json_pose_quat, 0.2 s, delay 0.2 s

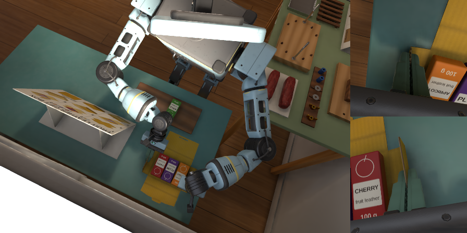R 574 84 30, 66 10 -74, 15 -99 1, 1. L 586 311 28, 2 2 -100, 16 -99 -2, 1. Base. Camera 730 220 1069, -36 -13 -93, -54 84 9
{"right": {"position": [0.574, 0.084, 0.030], "rotation": [0.025, -0.931, -0.072, -0.358], "gripper": 0.001}, "left": {"position": [0.586, 0.311, 0.028], "rotation": [0.009, -0.997, -0.082, -0.008], "gripper": 0.001}, "base": [0.000, 0.000, 0.000]}

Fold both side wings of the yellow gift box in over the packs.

{"right": {"position": [0.572, 0.095, 0.042], "rotation": [-0.010, -0.929, -0.085, -0.359], "gripper": 0.000}, "left": {"position": [0.587, 0.302, 0.041], "rotation": [0.042, -0.995, -0.086, -0.005], "gripper": 0.000}}
